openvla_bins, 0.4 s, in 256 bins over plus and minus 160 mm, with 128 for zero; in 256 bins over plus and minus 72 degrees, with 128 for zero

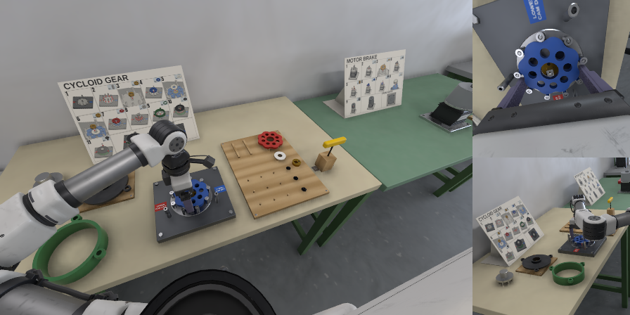R -154 112 590, 0 70 71, 34 67 -66, 102. Base. Camera 536, 0 -70 -72

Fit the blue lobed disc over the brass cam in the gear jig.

128 128 128 128 128 128 214 128 128 128
